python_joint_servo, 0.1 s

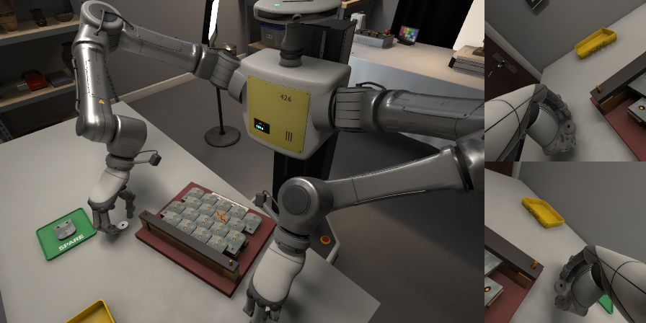R joints 115 57 -114 105 -104 46 -106, 628 -133 25, -1 0 -100, 99 11 -1, 33, tips 15 27 134, 26 76 135, 7 76 135, -11 44 71. L joints 112 81 -124 138 47 -56 100, 566 277 25, -1 1 -100, -99 -11 1, 35, tips 14 -25 134, 26 -76 135, 7 -77 135, -11 -44 71. Torso joints 556. Base. Camera 771 408 589, -58 -50 -64, -63 78 -4
right.servo_j([2.000, 0.996, -1.986, 1.831, -1.816, 0.800, -1.848])
right.gripper.move(0.033)
right.move_thumb(0.015, 0.027, 0.134)
right.move_index(0.026, 0.076, 0.135)
right.move_middle(0.007, 0.076, 0.135)
right.move_ring(-0.011, 0.044, 0.071)
left.servo_j([1.947, 1.421, -2.167, 2.410, 0.827, -0.983, 1.752])
left.gripper.move(0.035)
left.move_thumb(0.014, -0.025, 0.134)
left.move_index(0.026, -0.076, 0.135)
left.move_middle(0.007, -0.077, 0.135)
left.move_ring(-0.011, -0.044, 0.071)
torso.move(0.556)
base.move(0.000, 0.000, 0.000)

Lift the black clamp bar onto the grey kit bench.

right.servo_j([2.025, 1.013, -1.975, 1.825, -1.765, 0.817, -1.896])
right.gripper.move(0.035)
right.move_thumb(0.014, 0.025, 0.134)
left.servo_j([1.989, 1.443, -2.156, 2.418, 0.889, -0.990, 1.706])
